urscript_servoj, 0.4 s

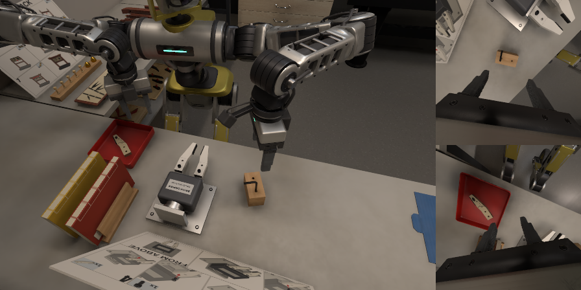R joints 123 32 -98 126 118 -83 62, 291 -77 151, 0 -1 -100, -46 89 0, 50. L joints 130 57 -114 101 113 -97 147, 418 288 191, 0 0 -100, -96 -28 0, 80. Torso joints 256. Base. Camera 774 269 638, -62 -14 -77, -18 98 -4
servoj([2.1415, 0.5581, -1.7118, 2.1971, 2.0621, -1.4407, 1.0881]) # right
rq_move(138) # right
servoj([2.2746, 0.9929, -1.9882, 1.7641, 1.9697, -1.6868, 2.5645]) # left
rq_move(69) # left
set_torso([0.256])
set_base([0.000, 0.000, 0.0000])

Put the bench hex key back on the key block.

halt
